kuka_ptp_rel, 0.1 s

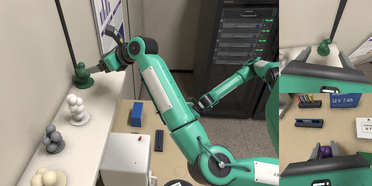R joints -16 64 -22 113 -160 24 39, 485 -397 68, 71 21 -67, 28 -96 -1, 33. L joints 103 7 -61 60 -128 69 31, 831 -29 735, 84 -30 -46, -34 -94 0, 91. Torso joints 856. Camera 581 615 1158, 12 -75 -65, -99 -12 -5

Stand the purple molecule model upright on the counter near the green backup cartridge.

R: PTP_REL {A1 0.11, A2 0.10, A3 -0.10, A4 0.01, A5 0.17, A6 0.03, A7 -0.02}
R: GRIP(72.6)
L: PTP_REL {A1 -0.57, A2 -0.47, A3 -0.27, A4 -1.10, A5 -0.29, A6 -1.09, A7 -0.39}
